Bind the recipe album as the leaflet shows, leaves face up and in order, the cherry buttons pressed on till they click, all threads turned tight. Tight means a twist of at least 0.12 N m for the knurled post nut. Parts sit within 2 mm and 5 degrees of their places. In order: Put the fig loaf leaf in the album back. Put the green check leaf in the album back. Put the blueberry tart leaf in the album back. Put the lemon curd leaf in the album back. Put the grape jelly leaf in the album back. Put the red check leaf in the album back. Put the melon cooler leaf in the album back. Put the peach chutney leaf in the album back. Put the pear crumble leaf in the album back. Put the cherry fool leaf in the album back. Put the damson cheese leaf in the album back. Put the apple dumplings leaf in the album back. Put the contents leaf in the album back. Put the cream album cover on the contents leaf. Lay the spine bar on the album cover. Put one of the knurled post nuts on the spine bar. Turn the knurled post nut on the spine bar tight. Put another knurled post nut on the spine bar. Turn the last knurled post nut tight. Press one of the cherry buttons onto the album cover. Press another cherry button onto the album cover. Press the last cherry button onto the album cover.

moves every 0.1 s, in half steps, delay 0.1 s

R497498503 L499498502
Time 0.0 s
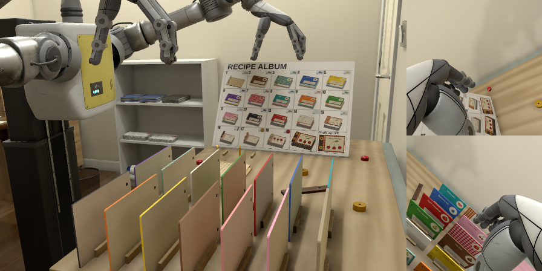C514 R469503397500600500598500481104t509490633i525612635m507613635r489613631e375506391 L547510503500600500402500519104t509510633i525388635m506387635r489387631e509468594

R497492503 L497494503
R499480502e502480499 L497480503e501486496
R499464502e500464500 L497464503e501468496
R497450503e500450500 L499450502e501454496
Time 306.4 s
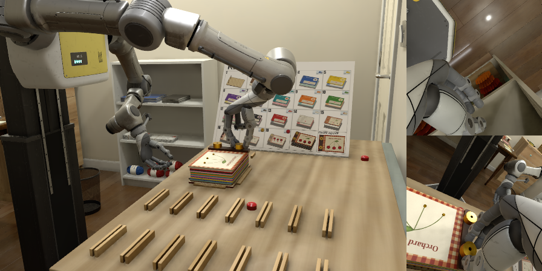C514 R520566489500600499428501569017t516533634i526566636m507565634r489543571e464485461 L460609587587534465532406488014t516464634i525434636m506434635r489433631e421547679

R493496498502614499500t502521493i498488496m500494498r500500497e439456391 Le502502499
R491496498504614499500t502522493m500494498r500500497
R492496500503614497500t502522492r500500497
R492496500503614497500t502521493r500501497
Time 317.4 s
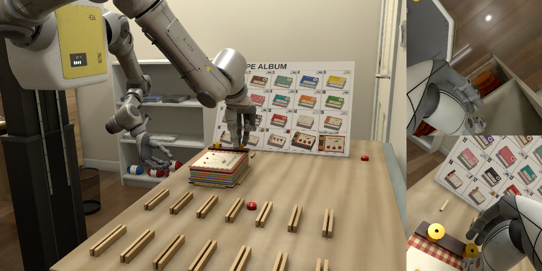C514 R519566489501600499534501594028t515529634i526573636m507573635r489544570e450463438 L460609587587534466532406488014t516464634i525434636m506434635r489433631e421547679

R502498499501392502500e551580569
R502498499499392502500
R501498502499390502500e553578603
R499498502499390502500
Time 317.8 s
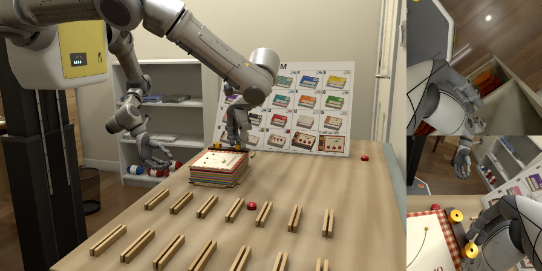C514 R519566489501600500459500591028t515529634i526573636m507573635r489544571e459477450 L460609587587534466532406488014t516464634i525434636m506434635r489433631e420547679

R499498502499418502500
R499496504499460502500
hold
hold
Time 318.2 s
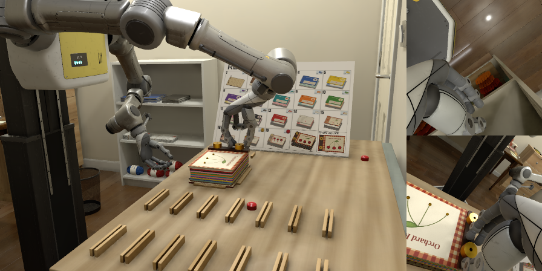C514 R520566489500600501416500555028t515529634i526573636m507573635r489544571e465486465 L460609587587534466532406488014t516464634i525434636m506434635r489433631e421547679

Ri500498500
Rt500503500i500495500m500496500
Rt501504500i500494499m500495500
R496498499499502498500t501504500i500494499m500495500
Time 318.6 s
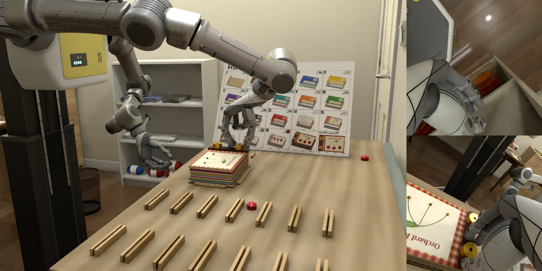C514 R520566489500600500416500555026t515529634i526571636m507572635r489544571e466486466 L460609587587534466532406488014t516464634i525434636m506434635r489433631e420547679

R496498499499508498500t500501500i499499500m500499500
R496498499500536500500t501509498i499496499m500497498r500500499
R495498497500568500500t502519494i498491497m499493496r500500497
R494498495500586500500t503528490i498487495m499489495
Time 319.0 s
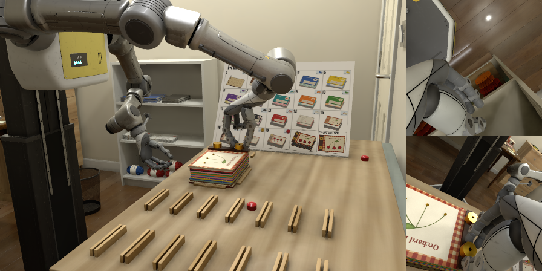C514 R520566489500600499422500563020t515531634i525567635m507567635r489544571e465485463 L460609587587534466532406488014t516464634i525434636m506434635r489433631e420547679

R493496498502588499500t503529489i498486495m499490496r500500497
R494496500501590498500t502527489m500491496r500500497
R494496500501590498500t503528489i498486495m500490496r500500497e449462419
R494496500504590499500t502527490r500500497
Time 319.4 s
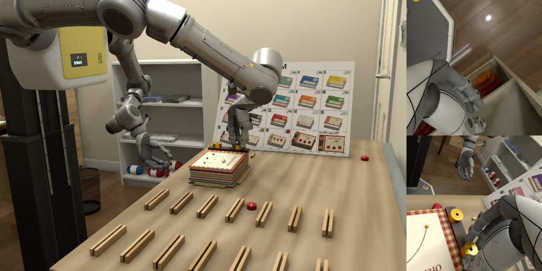C514 R520567489500600498472501596015t516533634i526565635m506564633r489544567e457478446 L460609587587534466532406488014t516464634i525434636m506434635r489433631e420547679

R492496500504590499500t502525491i497487496m500491497r500501497
R492496500502590499500t502523492i497489496m500493497r500501497
R492496502502588499500t501521493i497490496r500501497
R492498502501578498500t501518494i498490496m500494497
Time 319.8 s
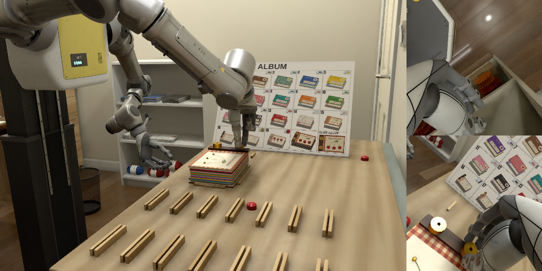C514 R520566489500600499527501596015t516534634i526565635m506564634r489544564e448470434 L460609587587534466532406488014t516464634i525434636m506434635r489433631e420547679

R492498502499566498500t500517495i498491497m500495498r500501498
R492498502500554500500t500516495
R495498504500546500500t500516495r500501499
R495498504500542500500t500516495
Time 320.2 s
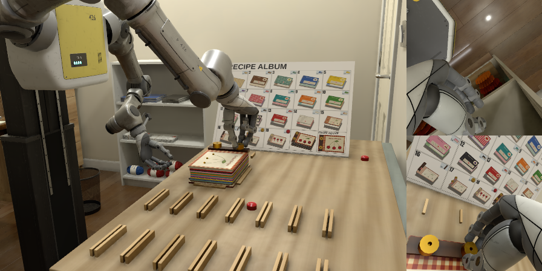C514 R520566489500600500575500567015t516534634i526566635m506565634r489546561e446462433 L460609587587534466532406488014t516464634i525434636m506434635r489433631e420547679

R495498504500542500500t500517495i498490497
R495496504500542500500t500517494m501493497
R495496504500542500500t500517494
R495498504500542500500t500517495
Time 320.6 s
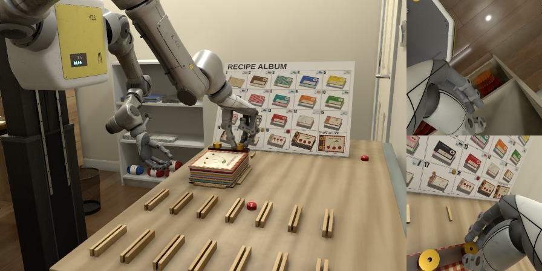C514 R520566489500600500591500542015t516534634i526566635m506565634r489546560e448455438 L460609587587534466532406488014t516464634i525434636m506434635r489433631e421547679

R495496504498542501500t500516495m500493497
R495496504498542501500t500516495e516490527
R495498506498540501500t499515495e510504512
R495498504500526500500t499515495m500494497
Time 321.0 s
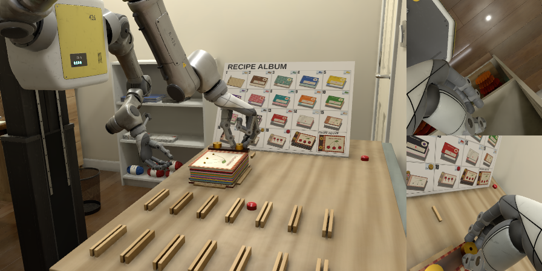C514 R520566489500600500599500513015t516534634i526566635m507566634r489546560e451451443 L460609587587534466532406488014t516464634i525434636m506434635r489433631e420547679

Rt499515495
Rt499514496i498490497
Rt499515495m500493497
Rt499515495
Rt499515495i498490496
R495498504500502500500t499515495e501508498
